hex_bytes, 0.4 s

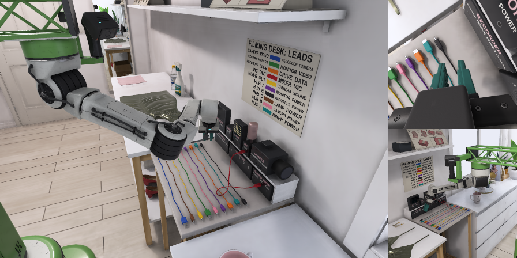R 66 600 1003, 0 91 42, 100 0 -2, 21. Base. Camera 1492, 0 48 88, 100 1 0

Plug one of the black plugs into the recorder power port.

8A57569C59247FB58FC71800800800
